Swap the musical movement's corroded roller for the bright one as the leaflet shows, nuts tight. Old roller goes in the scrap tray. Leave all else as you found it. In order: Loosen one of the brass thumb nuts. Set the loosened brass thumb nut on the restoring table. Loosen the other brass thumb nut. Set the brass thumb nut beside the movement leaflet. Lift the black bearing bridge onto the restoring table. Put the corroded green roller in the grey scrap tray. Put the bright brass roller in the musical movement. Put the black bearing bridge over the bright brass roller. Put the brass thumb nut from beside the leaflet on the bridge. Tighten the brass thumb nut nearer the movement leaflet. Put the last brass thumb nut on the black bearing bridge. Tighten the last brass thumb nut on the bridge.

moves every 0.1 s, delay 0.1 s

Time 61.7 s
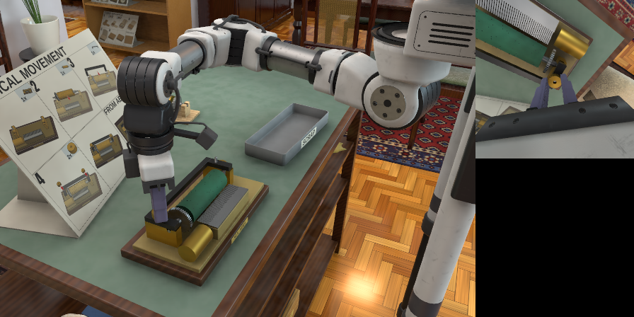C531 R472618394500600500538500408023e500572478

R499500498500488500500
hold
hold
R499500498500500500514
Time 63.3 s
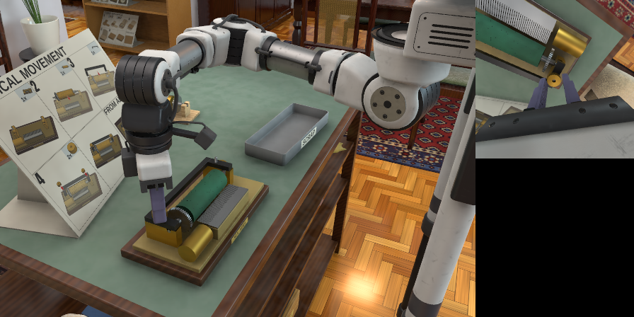C531 R471617393500600500515500401029e500571477

R500500500500560500500
R500500500500561500500
R500500500500561500500
R500500500500561500500
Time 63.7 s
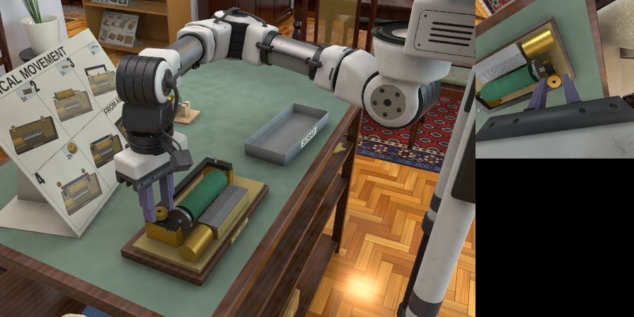C531 R472617393500600500432500427029e501567478

R500500500500560500500
R500500500500560500500e502491500
R500500500500561500500
R500500500500561500500
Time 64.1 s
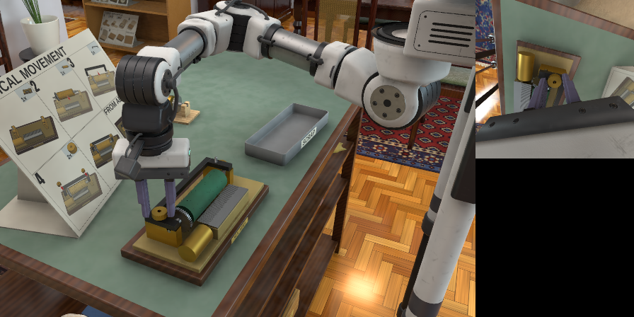C531 R472617393500600500400500508029e501563478

R500499500500561500500
R500499500500560500500e503489501
R500500500500560500500
R500500500500561500500
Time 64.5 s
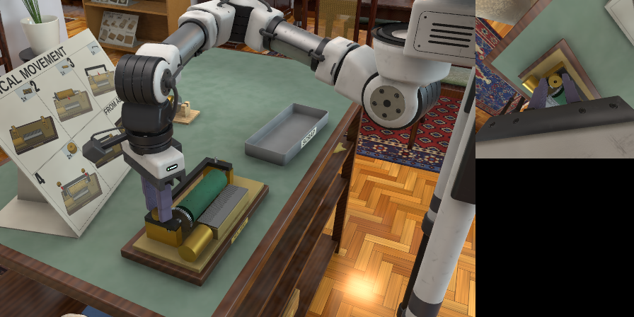C531 R472617392500600500444500583029e503558478

R500500500500561501500
R500500500500557500500
R500502500500539500500
R500503500500520500500
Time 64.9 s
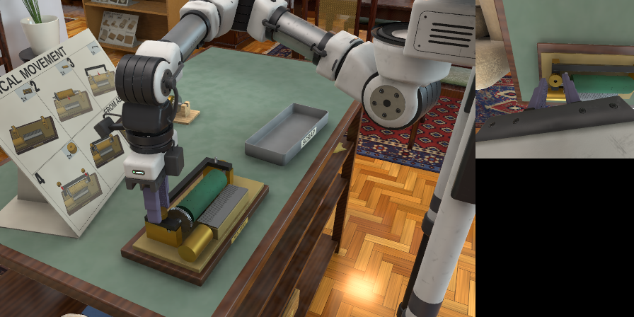C531 R471617392500600500525500597029e504551477

R500502500500507500500
R500500500500502500500
R500500500
hold
R500500500500500500470
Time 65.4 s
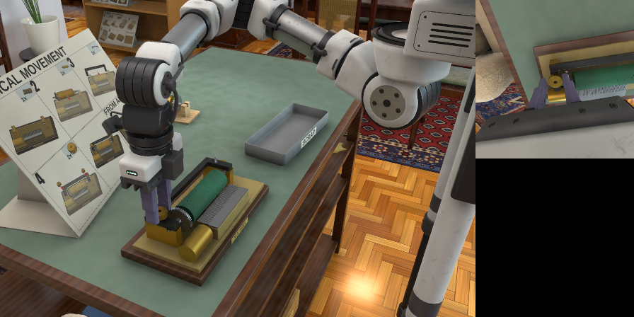C531 R471618392500600500535500594029e504550476

hold
hold
hold
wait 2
R500500499499496500500
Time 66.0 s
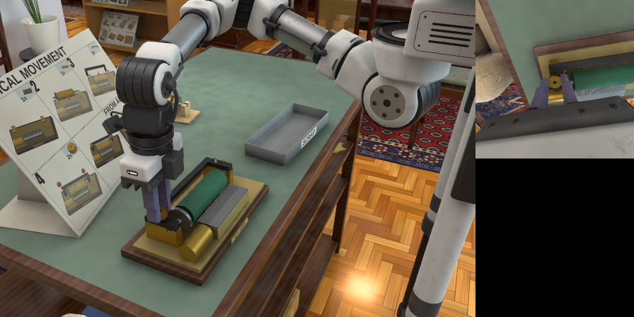C531 R471618393500600500535500594023e504550476

R500500499499476500500
R500500499500456500500e496515502
R500500499500446500500
R500500499500443500500
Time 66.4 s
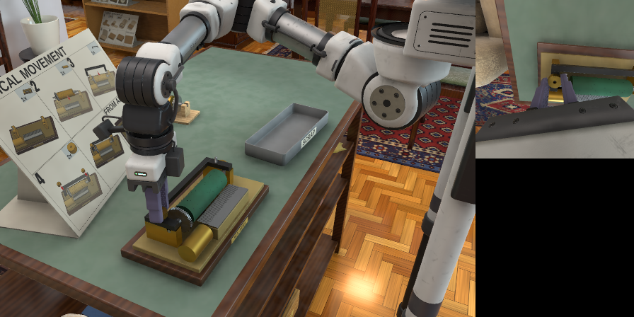C531 R472618393500600500513500599023e504553477

R500500499500443500500
R500500499499444500500
R500500499499444500500
R500500499500443500500
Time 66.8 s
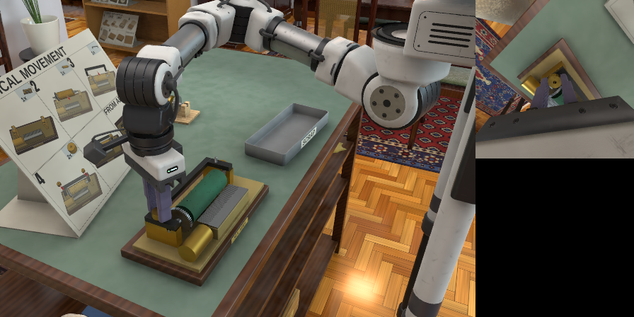C531 R472618393500600500428500570023e503559478

R500500499500443500500
R500500499500444500500
R500500499500444500500
R500499499500444499500
